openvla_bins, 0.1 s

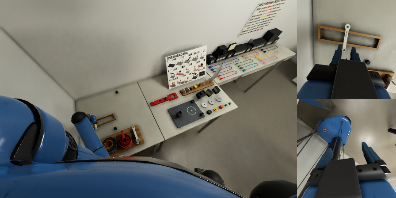R 230 419 625, 0 53 85, 98 18 -11, 94. L -405 176 877, -9 31 95, 92 -33 20, 30. Base. Head 12 58. Camera 927, 0 -53 -85

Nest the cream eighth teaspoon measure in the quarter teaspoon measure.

128 128 128 128 128 128 255 127 130 130 128 128 128 81 128 128 128 128 128
